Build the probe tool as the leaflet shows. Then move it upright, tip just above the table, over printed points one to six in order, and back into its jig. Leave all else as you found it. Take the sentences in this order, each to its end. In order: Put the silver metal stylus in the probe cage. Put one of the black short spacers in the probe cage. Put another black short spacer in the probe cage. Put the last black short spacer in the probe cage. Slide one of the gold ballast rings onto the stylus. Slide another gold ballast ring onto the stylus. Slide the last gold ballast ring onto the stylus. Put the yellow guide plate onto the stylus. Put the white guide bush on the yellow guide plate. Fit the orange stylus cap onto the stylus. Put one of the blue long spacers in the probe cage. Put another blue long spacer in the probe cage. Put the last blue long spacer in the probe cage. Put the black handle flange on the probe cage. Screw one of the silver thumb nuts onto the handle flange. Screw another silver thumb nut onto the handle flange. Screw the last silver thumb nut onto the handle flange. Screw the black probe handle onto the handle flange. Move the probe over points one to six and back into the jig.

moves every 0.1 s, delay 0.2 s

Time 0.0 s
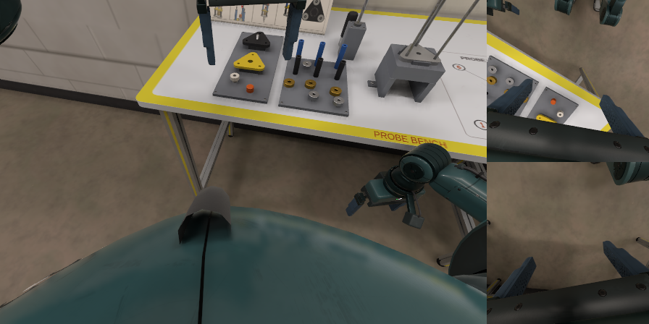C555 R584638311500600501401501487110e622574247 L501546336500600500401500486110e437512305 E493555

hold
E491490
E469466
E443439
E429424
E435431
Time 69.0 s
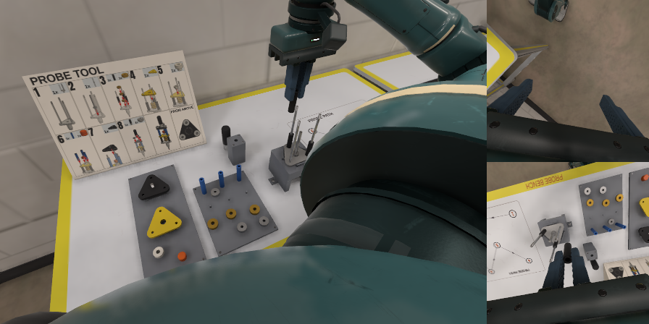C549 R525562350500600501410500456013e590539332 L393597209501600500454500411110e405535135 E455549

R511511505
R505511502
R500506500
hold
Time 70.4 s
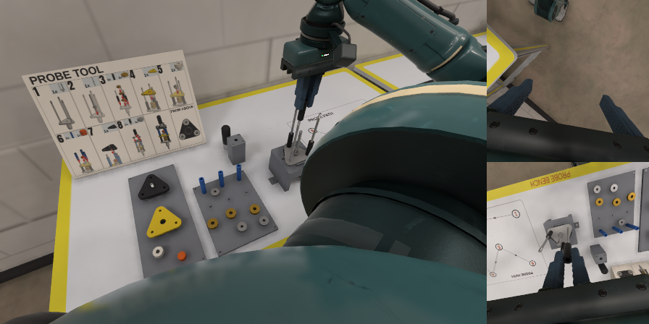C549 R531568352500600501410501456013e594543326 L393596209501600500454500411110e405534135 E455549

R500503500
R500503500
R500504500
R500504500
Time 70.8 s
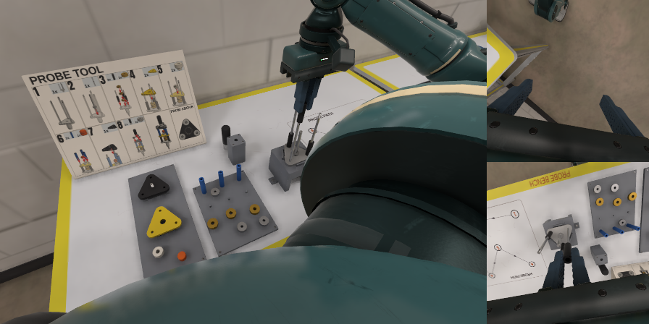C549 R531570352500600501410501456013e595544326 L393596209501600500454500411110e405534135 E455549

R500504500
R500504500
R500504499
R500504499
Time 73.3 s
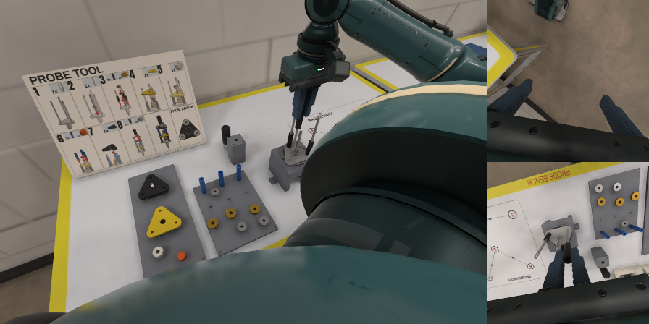C549 R531574352500600501410501456013e595545325 L393596209501600500454500411110e405534135 E455549

R500506500
R500506500
R500505500
R500505500
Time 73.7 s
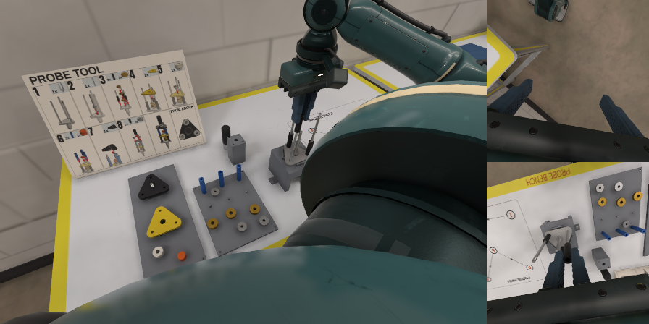C549 R531577352500600501410501456013e596546324 L393596209501600500454500411110e405534135 E455549

R500506500
R500506500
R500506500
R500506500
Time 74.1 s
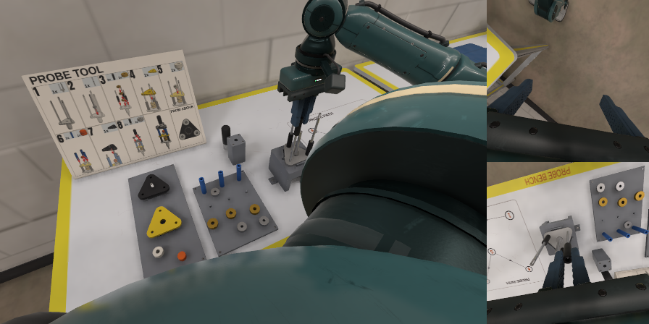C549 R531579352500600501410501456013e596547323 L393596209501600500454500411110e405534135 E455549

R500506499
R500506499
R500505499
R500505500
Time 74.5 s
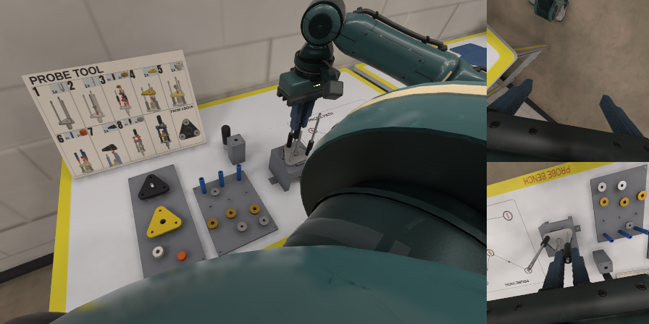C549 R531582352500600501410501456013e596548323 L393596209501600500454500411110e405534135 E455549

R500506500
R500506500
R500506499
R500506500
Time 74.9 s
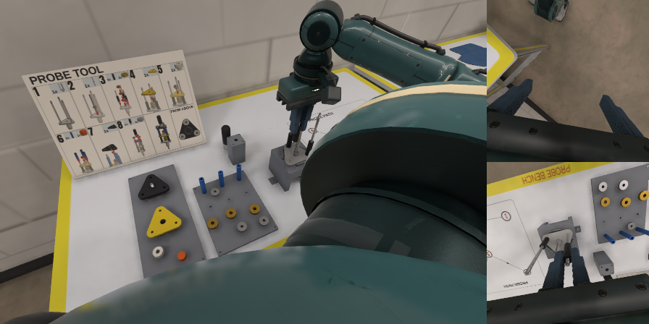C549 R531584352500600501410501456013e597548322 L393596209501600500454500411110e405534135 E455549

R500506500
R500506500
R500506500
R500506500
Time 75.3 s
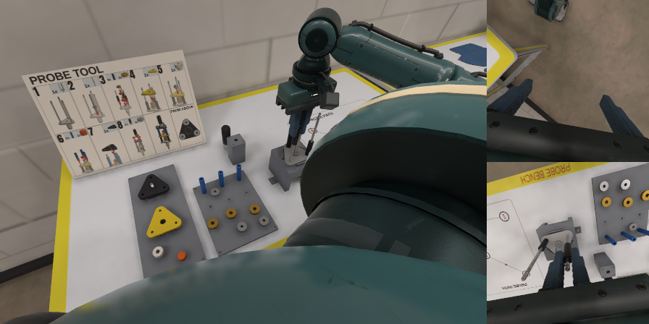C549 R531586352500600501410501456013e597549322 L393596209501600500454500411110e405534135 E455549

R500506500
R500506500
R500505500
R500505500
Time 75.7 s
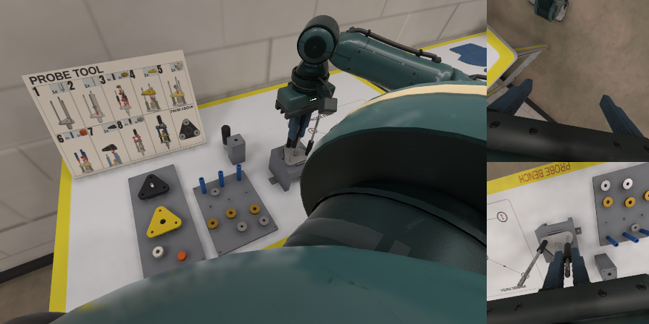C549 R531589352500600501410501456013e597549321 L393596209501600500454500411110e405534135 E455549

R500505500
R500506500
R500506500
R500505500
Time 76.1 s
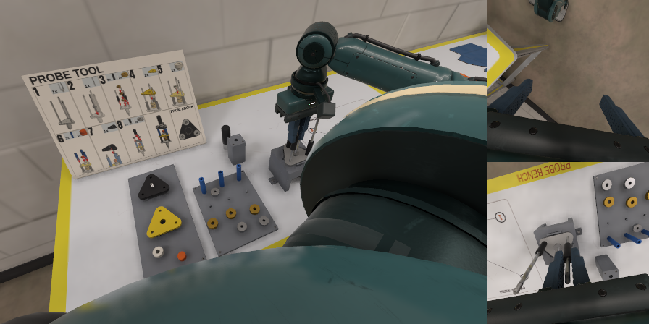C549 R531591352500600501410501456013e598550321 L393596209501600500454500411110e405534135 E455549

R500505500
R500506500
R500506500
R500506500
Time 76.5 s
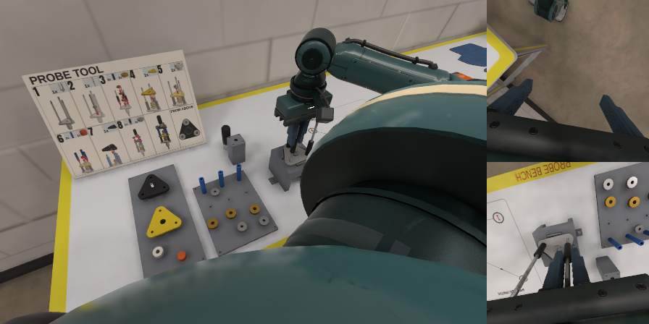C549 R531594352500600501410501456013e598550320 L393596209501600500454500411110e405534135 E455549

R500505500e501496500
R500503501
hold
hold
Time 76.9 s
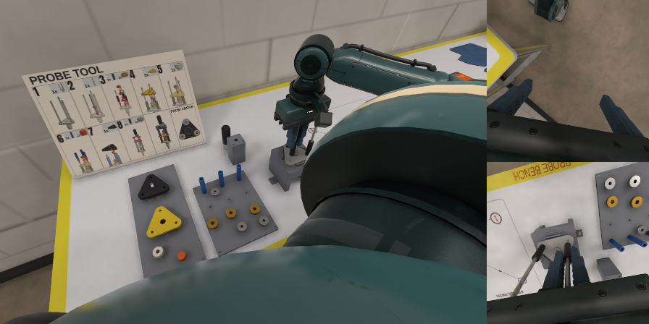C549 R531596352500600501410501456013e598549320 L393596209501600500454500411110e405534135 E455549

R500500500500500500514
R500500500500500500511
hold
hold
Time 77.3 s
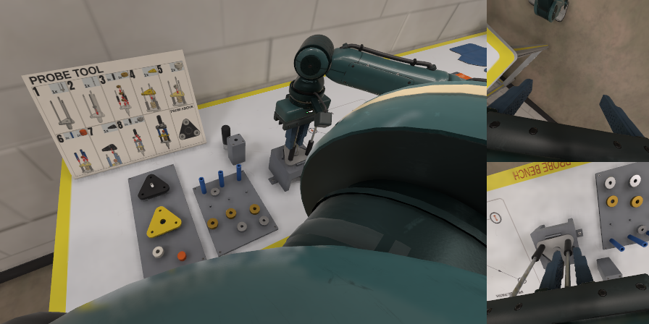C549 R531597352500600501410501456023e598549320 L393596209501600500454500411110e405534135 E455549

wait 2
R500496500
R500492500
R500486500
R500480501
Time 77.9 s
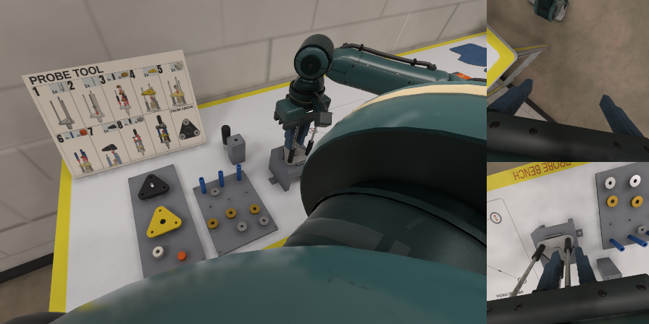C549 R531596352500600501410501456024e598549320 L393596209501600500454500411110e405534135 E455549

R499473500
R499467499500500500522
R500462500
R501460501
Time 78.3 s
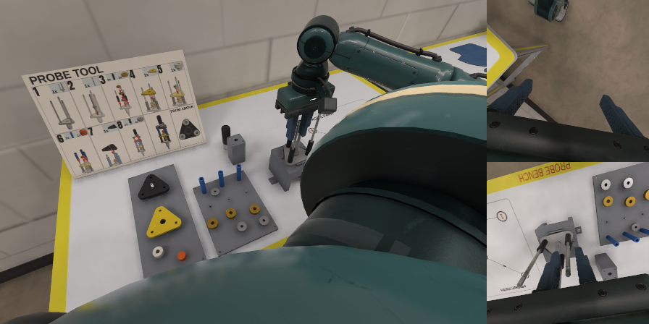C549 R531588352500600501410501456024e597548321 L393596209501600500454500411110e405534135 E455549

R501462501
R500466500
R500471499e496483507
R500476500e499480504
